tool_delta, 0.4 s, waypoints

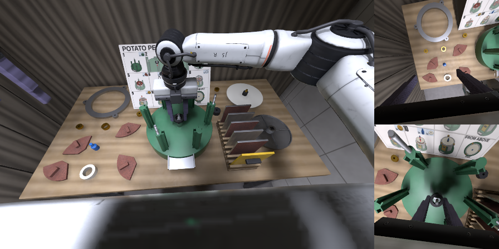R -34 398 305, 0 100 0, 100 0 7, 41. L -463 243 249, 0 100 0, 100 0 5, 128. Base. Head -3 56. Camera 527, 0 83 56, 100 0 0

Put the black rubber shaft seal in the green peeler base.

R500501533500500502460 L500500500 B500500500 E500500
